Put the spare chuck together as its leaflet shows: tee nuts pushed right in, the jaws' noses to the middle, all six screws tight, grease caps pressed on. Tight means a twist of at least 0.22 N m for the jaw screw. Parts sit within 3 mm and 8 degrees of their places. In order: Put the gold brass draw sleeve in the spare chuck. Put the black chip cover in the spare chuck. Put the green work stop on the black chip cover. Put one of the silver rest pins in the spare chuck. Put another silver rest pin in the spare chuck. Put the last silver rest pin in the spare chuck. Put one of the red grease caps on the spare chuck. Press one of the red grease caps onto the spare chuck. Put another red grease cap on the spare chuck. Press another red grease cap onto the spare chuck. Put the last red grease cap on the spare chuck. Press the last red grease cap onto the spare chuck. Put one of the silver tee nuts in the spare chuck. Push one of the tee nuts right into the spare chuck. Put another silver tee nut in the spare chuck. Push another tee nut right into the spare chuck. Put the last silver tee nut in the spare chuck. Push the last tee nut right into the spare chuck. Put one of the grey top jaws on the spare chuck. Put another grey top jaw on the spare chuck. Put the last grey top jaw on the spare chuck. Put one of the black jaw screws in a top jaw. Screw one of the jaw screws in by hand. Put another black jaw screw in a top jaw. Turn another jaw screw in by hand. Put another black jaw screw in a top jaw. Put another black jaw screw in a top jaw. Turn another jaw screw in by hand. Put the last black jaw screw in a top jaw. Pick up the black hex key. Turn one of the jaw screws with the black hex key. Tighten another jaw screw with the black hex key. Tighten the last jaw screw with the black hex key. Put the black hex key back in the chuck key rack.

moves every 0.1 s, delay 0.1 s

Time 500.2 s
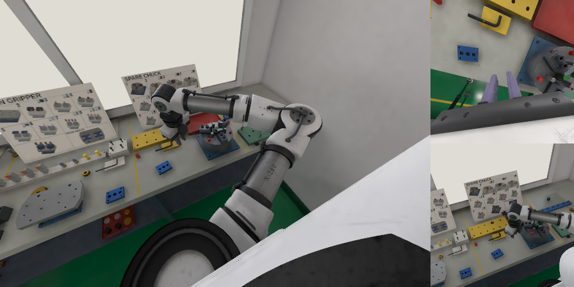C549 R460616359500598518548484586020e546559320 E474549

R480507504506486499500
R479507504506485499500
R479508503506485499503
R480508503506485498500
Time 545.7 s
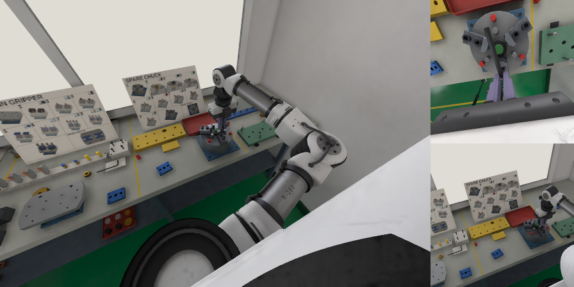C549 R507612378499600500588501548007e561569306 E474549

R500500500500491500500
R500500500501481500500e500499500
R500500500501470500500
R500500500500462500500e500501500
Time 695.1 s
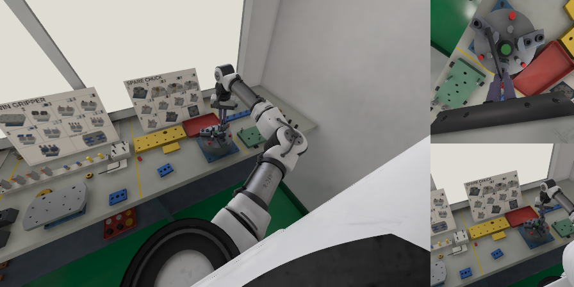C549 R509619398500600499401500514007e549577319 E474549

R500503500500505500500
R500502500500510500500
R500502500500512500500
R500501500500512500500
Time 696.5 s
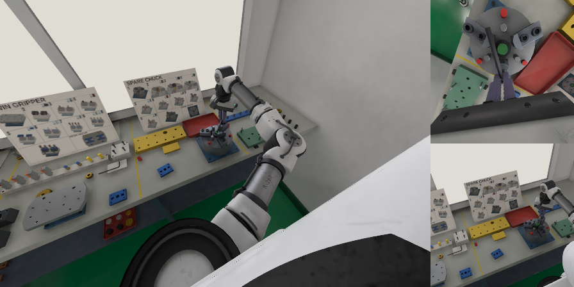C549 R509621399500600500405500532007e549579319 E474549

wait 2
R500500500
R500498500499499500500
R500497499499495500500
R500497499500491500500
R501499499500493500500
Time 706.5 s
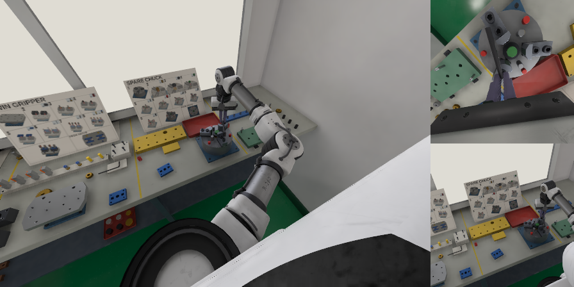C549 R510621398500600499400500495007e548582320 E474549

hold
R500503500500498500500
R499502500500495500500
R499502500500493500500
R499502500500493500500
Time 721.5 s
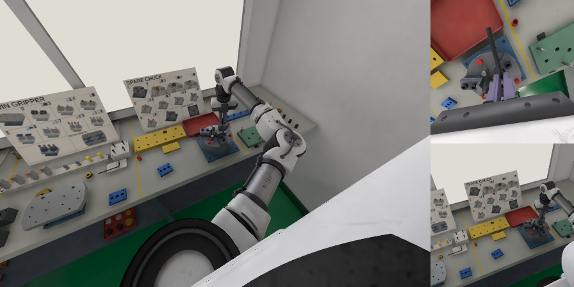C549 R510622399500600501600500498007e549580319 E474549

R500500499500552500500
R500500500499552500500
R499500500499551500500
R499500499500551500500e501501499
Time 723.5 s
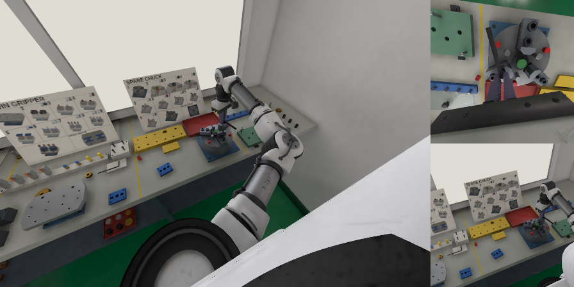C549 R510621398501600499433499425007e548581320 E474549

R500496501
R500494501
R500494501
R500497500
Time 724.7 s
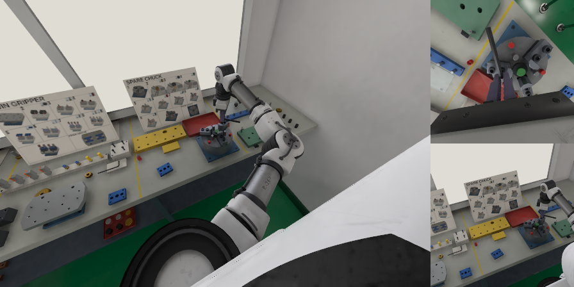C549 R510619399501600500495500400007e548581320 E474549

R500500500500449500500
R500500500500449500500
R500500500500449500500
R500500500500449500500
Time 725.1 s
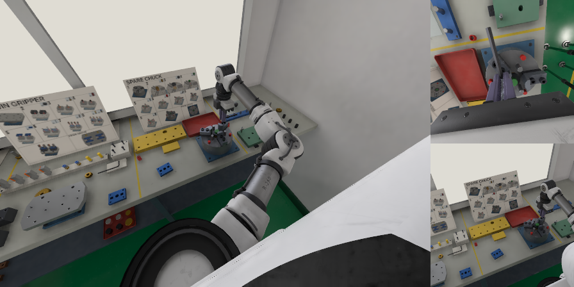C549 R510619399500600501571500429007e548581320 E474549

R500500500500449500500
R500500500500448500500
R500500500500448500500
R500500500500449500500
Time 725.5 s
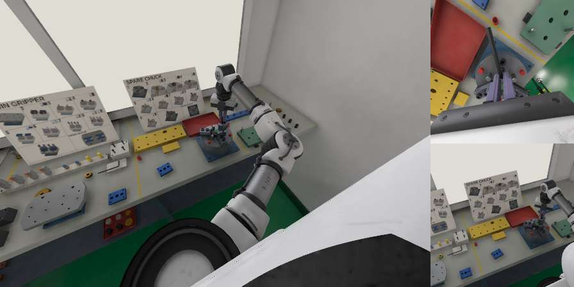C549 R510619399499600501599501487007e548581320 E474549

R500500500500449500500
R500500500500449500500
R500500500501449500500
R500500500501448500500
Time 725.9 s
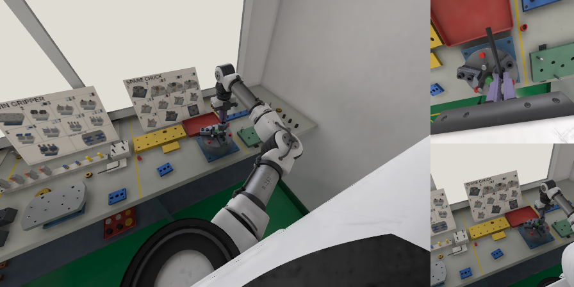C549 R509619399499600501576500565007e548582320 E474549

R500500500500448500500
R500500500500449500500
R500500500500449500500
R500500500500449500500
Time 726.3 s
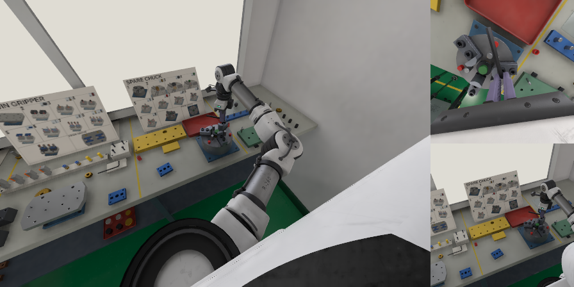C549 R509619399499600500521500598007e548582320 E474549

R500500500500448500500
R500500500501448500500
R500500500501449500500
R500500500500449500500
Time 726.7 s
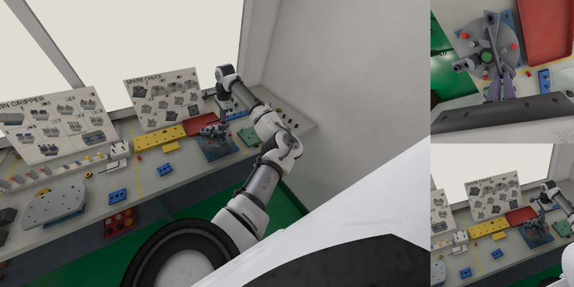C549 R509619398499600500441500581007e548582320 E474549

R500500500500449500500
R500500501500450500500
R500500500500459500500
R500500500500470500500
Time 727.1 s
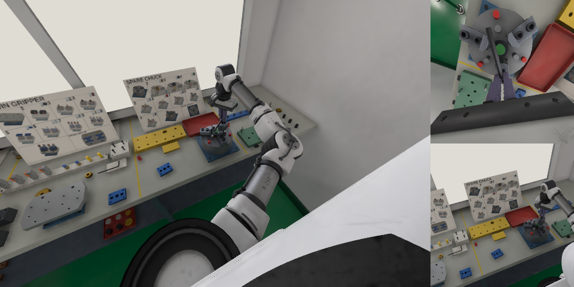C549 R509619398500600499406500533007e548581320 E474549

R500500500500484500500
R500500500500494500500
hold
hold
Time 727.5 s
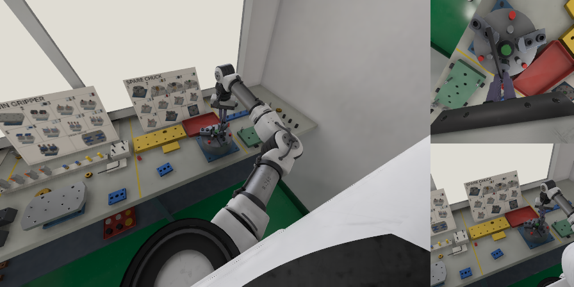C549 R509619398500600499402500519007e548581320 E474549

R500501500500498500500
R500502500500496500500
R500503500
R500503500500500500500
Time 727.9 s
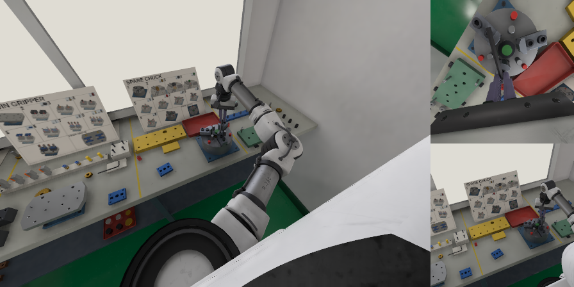C549 R509620398500600499401500515007e548582320 E474549

R500503500500503500500
R500502500500506500500
R500501500500507500500
R500502500500506500500
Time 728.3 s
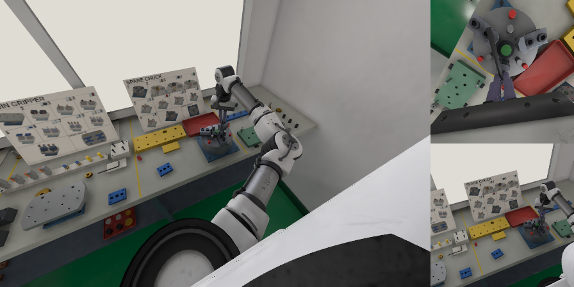C549 R509620398500600499402500522007e548582320 E474549

R500502500500504500500
hold
hold
R500502500500496500500
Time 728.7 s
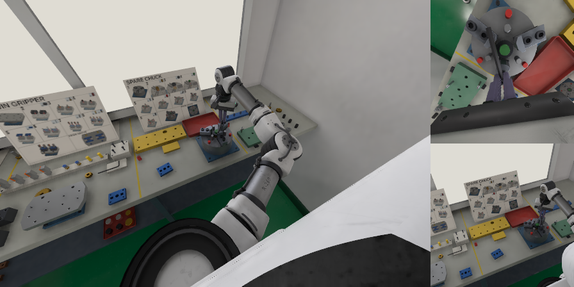C549 R509620398500600500403500526007e548583320 E474549

R500502500500492500500
R500502500499491500500
R500502500499492500500
R500502500500499500500
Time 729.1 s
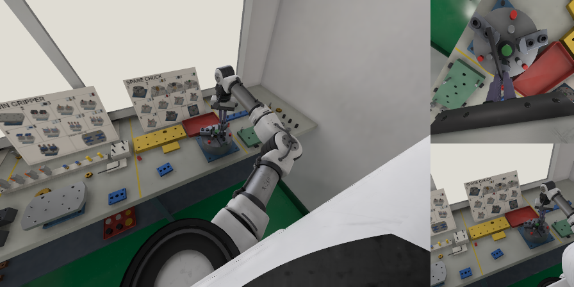C549 R509620398500600499401500515007e548583320 E474549

R500502500500506500500
R500502500500511500500
R500502500500511500500
R500502500500507500500
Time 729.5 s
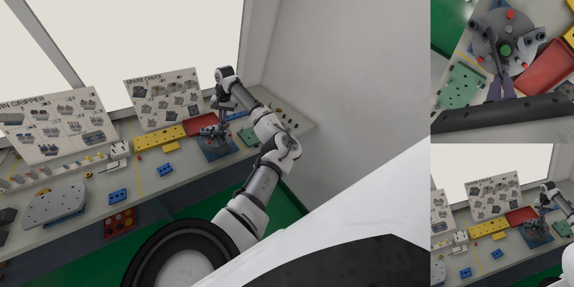C549 R509621398500600499404500526007e548583320 E474549

R500501501500503500500
hold
hold
R500501500500493500500
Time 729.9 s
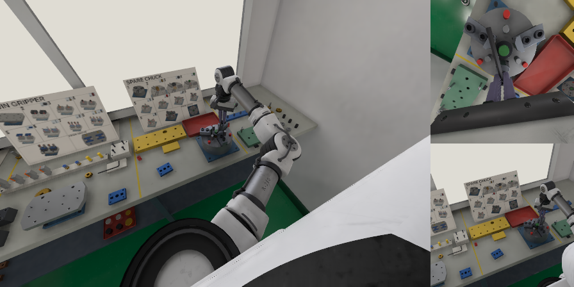C549 R509621398500600499404500529007e548583320 E474549

R501502500500487500500
R501502501500484500500
R501500501500483500500
R501500500501484500500
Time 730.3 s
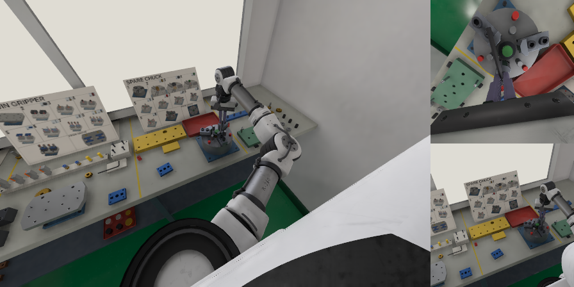C549 R509621398500600499400500508007e548584320 E474549

R501500500501487500500
R500500500500497500500
R500500500500508500500
R500500500500515500500
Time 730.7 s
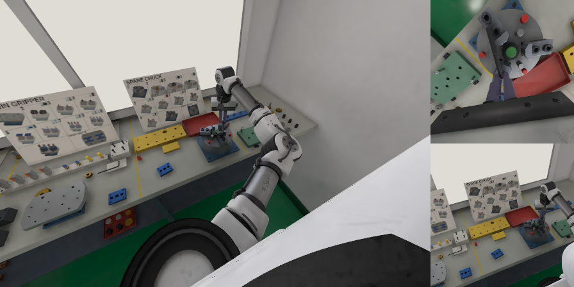C549 R510621398500600499400500502007e548584319 E474549

R500500500500515500500
R500500500500510500500
hold
hold
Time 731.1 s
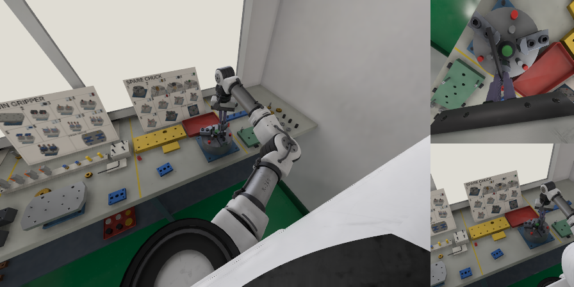C549 R509621398500600500401500517007e548585319 E474549

R500500501
hold
hold
hold
R499500500500510500500
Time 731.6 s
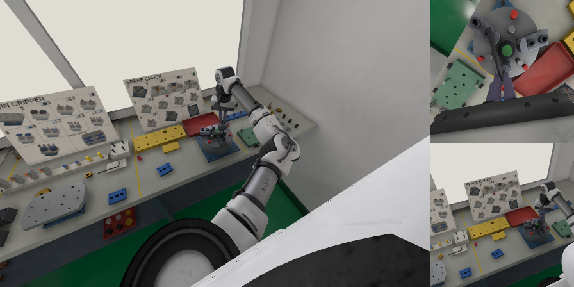C549 R509621398500600499401500517007e548584320 E474549

R499500500500522500500
R499500500500536500500
R500500500500545500500
R500500500500550500500
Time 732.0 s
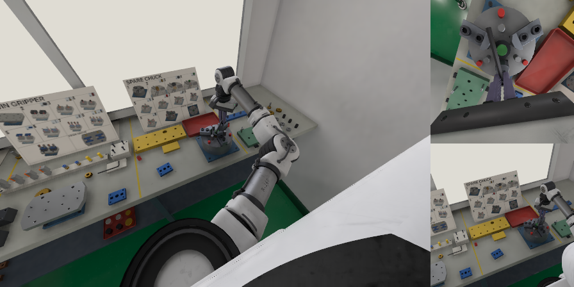C549 R509621398500600499415500553007e547587320 E474549

R500500500500551500500e507476497
R500500500500551500500
R501500500500551500500e504487498
R500500499499552500500e502490499
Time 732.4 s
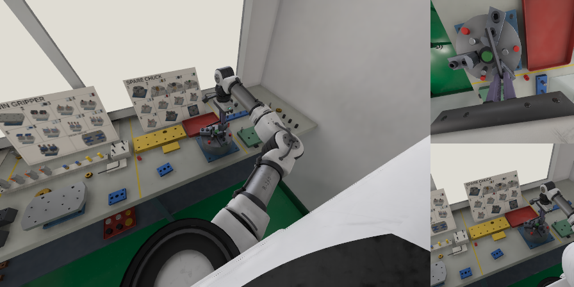C549 R509621399499600500481500598007e549581319 E474549

R500500499499552500500
R500500499499552500500e500496500
R500500499499551500500
R500500499499551500500
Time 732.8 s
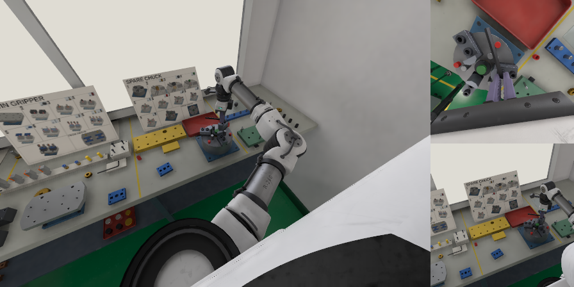C549 R509621399499600501544500590007e549579319 E474549

R500500498499552500500
R500500498499552500500e499501500
R500500498499550500500
R500500498499542500500
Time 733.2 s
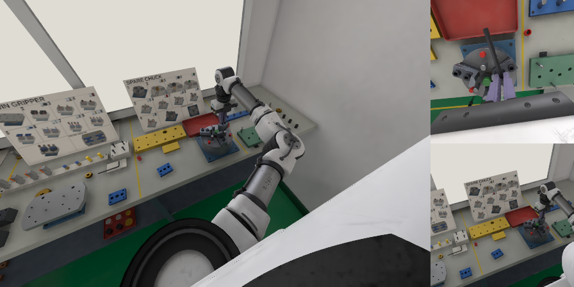C549 R509622400499600502593500537008e549581319 E474549

R499500499499531500500e499501501
R499500499499518501500
hold
R499500499499502501500
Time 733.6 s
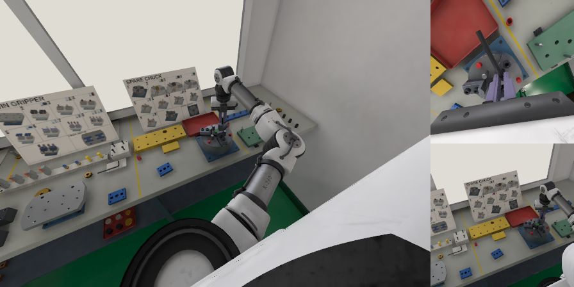C549 R510620400500600502600500501009e549580319 E474549

hold
hold
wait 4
R499500499499494501500
R499500500499487501500
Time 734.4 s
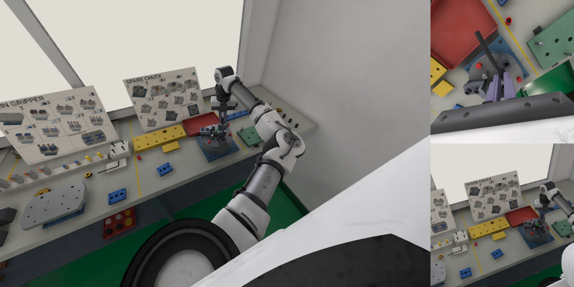C549 R510621399501600501600499502009e549580319 E474549

R499500500500484501500
R499500500500485501500
R499500500500490501500
hold
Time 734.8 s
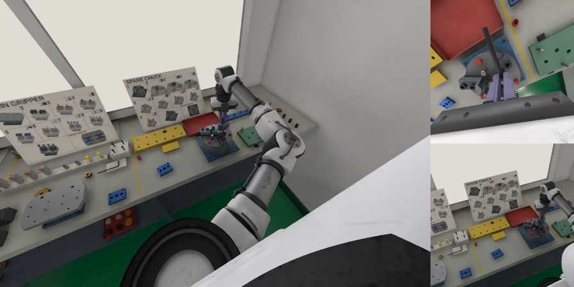C549 R510621399500600501597500523008e549580319 E474549

hold
R499498500
R499496500
R499492500
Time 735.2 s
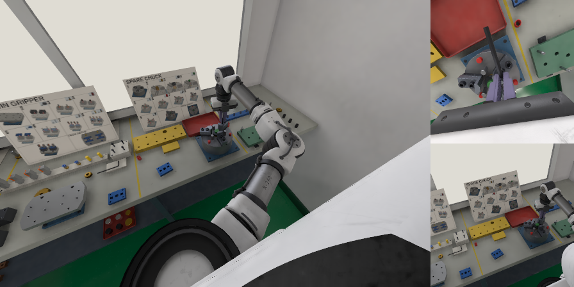C549 R509620399500600500597500524007e548580319 E474549

R499491500500498500500
R501492501500492500500
R501494501500485500500e500493500
R501496501500481500500
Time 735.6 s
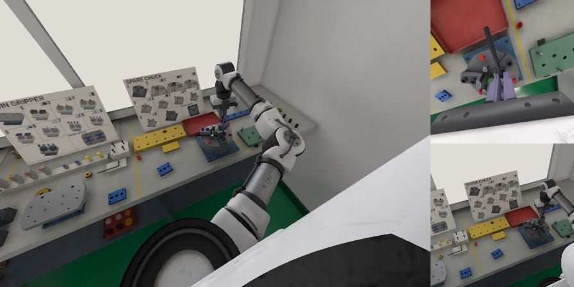C549 R509617400499600500592501539007e548579320 E474549

R501498501500481500500
R501500501500481500500
R501500502500481500500
R501500502501480500500
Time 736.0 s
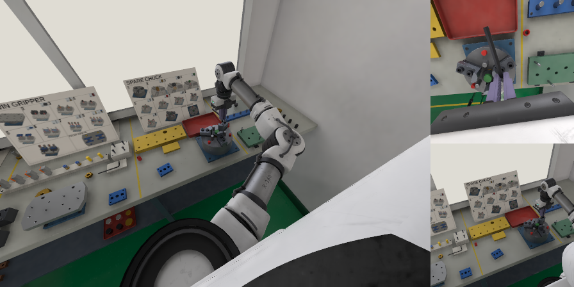C549 R509617400499600500580501560007e548578320 E474549

R502500502501480500500
R502500503500481500500
R502500503500481500500
R501499503500481500500
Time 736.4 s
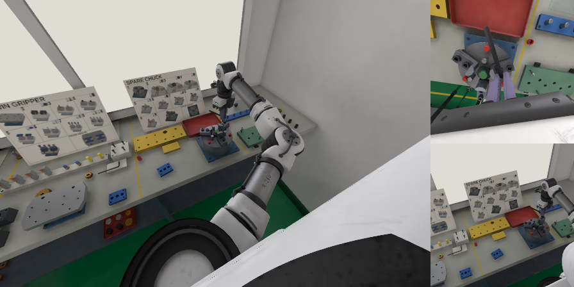C549 R510617401499600500560501580007e547578320 E474549

R502499503500481500500
R502500503500480500500
R501500503500480500500
R501500503500481500500
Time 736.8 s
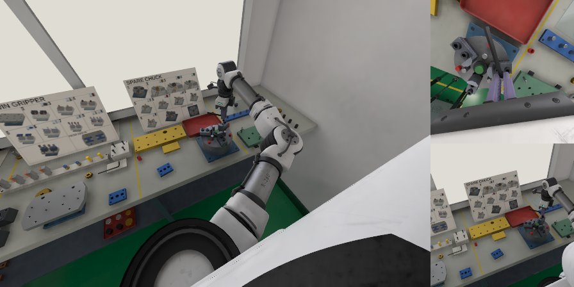C549 R511617402499600500534501594007e547578321 E474549

R502500503501481500500
R502500502501481500500
R501500502500481500500
R501500502500480500500
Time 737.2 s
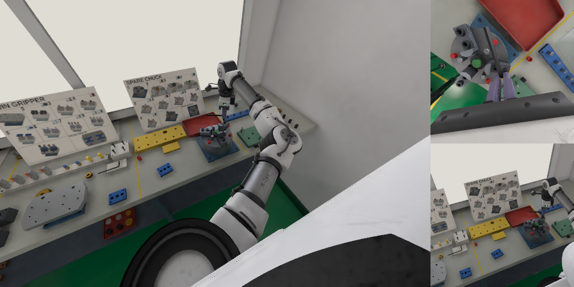C549 R511617403499600500507500600007e546578321 E474549

R501500502500480500500
R501500502500481500500
R501499502500481500500
R501500501500481500500
